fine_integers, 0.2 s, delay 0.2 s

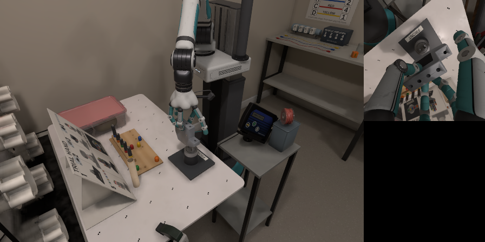R 419 451 214, 5 6 -100, 98 17 6, 27, tips 0 -21 146, 89 -29 145, 12 18 146, -12 18 146, -89 -29 145. Base. Camera 730 1063 743, -35 -72 -60, -89 46 -3
41859,45089,21356,20175,24034,1175,2723,0,-2119,14594,8923,-2902,14481,1235,1821,14577,-1177,1817,14560,-8921,-2862,14514,0,0,0

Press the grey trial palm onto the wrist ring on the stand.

39939,46451,18873,20079,24135,52,1222,0,672,12712,8890,-2883,14497,337,-581,13177,-377,-582,13160,-8957,-2895,14443,2,6,0
